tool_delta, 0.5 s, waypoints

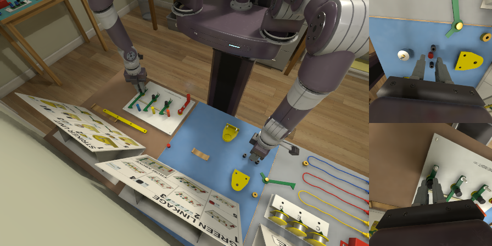R -246 674 635, 0 100 0, 100 0 -1, 15. L 266 677 271, 0 100 0, -62 0 -78, 28. Base. Camera 727, -2 85 53, 100 3 0

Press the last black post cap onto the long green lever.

R500500505500500499485 L500500500 B500500500
